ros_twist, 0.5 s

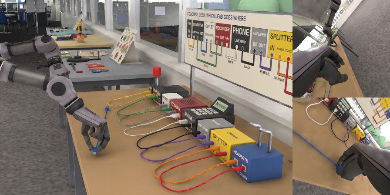R 601 -340 827, 0 -17 -98, 100 2 0, 10, tips 15 34 124, 22 60 125, 5 59 125, -12 43 55, -28 40 51. L 423 106 894, 23 -18 -96, -18 96 -22, 29, tips 15 -25 125, 22 -69 125, 5 -69 125, -11 -40 66, -27 -38 60. Base. Camera 689 -1460 1291, 7 96 -26, 100 -7 0

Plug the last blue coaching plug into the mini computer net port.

right_twist: {linear: {x: 0.026, y: 0.065, z: -0.001}, angular: {x: 0.00, y: 0.00, z: 0.06}}
right_gripper: {position: 0.000}
right_thumb: {thumb_x: 0.000, thumb_y: 0.000, thumb_z: 0.000}
right_index: {index_x: 0.000, index_y: 0.000, index_z: 0.000}
right_middle: {middle_x: 0.000, middle_y: 0.000, middle_z: 0.000}
right_ring: {ring_x: 0.000, ring_y: 0.000, ring_z: 0.000}
right_little: {little_x: 0.000, little_y: 0.000, little_z: 0.000}
left_twist: {linear: {x: 0.000, y: 0.000, z: 0.000}, angular: {x: 0.00, y: 0.00, z: 0.00}}
left_gripper: {position: 0.029}
left_thumb: {thumb_x: 0.000, thumb_y: 0.000, thumb_z: 0.000}
left_index: {index_x: 0.000, index_y: 0.000, index_z: 0.000}
left_middle: {middle_x: 0.000, middle_y: 0.000, middle_z: 0.000}
left_ring: {ring_x: 0.000, ring_y: 0.000, ring_z: 0.000}
left_little: {little_x: 0.000, little_y: 0.000, little_z: 0.000}
cmd_vel: {linear: {x: -0.006, y: -0.024}, angular: {z: -0.050}}
